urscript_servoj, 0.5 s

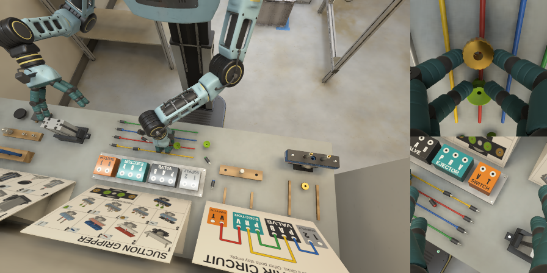R joints -12 35 22 131 59 -83 73, 447 -303 285, 58 34 -74, 50 -87 0, 112, tips 19 -66 131, 19 66 131, -19 66 131, -19 -66 131. L joints 31 -2 -51 66 23 -89 47, 444 -8 39, 0 0 -100, -100 -1 0, 24, tips 19 20 131, 19 -21 131, -19 -14 129, -19 14 129. Torso joints 832. Base. Camera 651 225 803, -33 -9 -94, -17 98 -4
servoj([-0.2048, 0.6073, 0.3864, 2.2906, 1.0257, -1.4453, 1.2753]) # right
rq_move(0) # right
set_thumb([0.019, -0.066, 0.131]) # right
set_index([0.019, 0.066, 0.131]) # right
set_middle([-0.019, 0.066, 0.131]) # right
set_ring([-0.019, -0.066, 0.131]) # right
servoj([0.5426, -0.0325, -0.8905, 1.1559, 0.3952, -1.5458, 0.8244]) # left
rq_move(200) # left
set_thumb([0.019, 0.020, 0.131]) # left
set_index([0.019, -0.021, 0.131]) # left
set_middle([-0.019, -0.014, 0.129]) # left
set_ring([-0.019, 0.014, 0.129]) # left
set_torso([0.832])
set_base([0.000, 0.000, 0.0000])

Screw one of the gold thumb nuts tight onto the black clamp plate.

servoj([0.5505, -0.0187, -0.8776, 1.2372, 0.4061, -1.6249, 0.8383]) # left
rq_move(236) # left
set_thumb([0.019, 0.011, 0.128]) # left
set_index([0.019, -0.006, 0.126]) # left
set_middle([-0.019, -0.006, 0.126]) # left
set_ring([-0.019, 0.006, 0.126]) # left
